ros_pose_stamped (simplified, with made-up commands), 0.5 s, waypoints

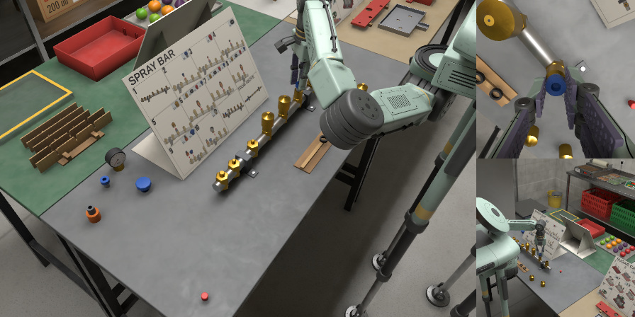R 552 63 119, 0 0 -100, 76 -65 0, 21. Base. Camera 177 935 830, 37 -55 -75, -83 -56 0
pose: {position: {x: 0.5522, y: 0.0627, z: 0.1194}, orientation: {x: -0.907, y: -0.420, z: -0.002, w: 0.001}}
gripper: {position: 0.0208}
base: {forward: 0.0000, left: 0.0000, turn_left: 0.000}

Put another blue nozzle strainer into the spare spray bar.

pose: {position: {x: 0.5522, y: 0.0627, z: 0.1065}, orientation: {x: -0.907, y: -0.421, z: -0.002, w: 0.001}}
gripper: {position: 0.0163}
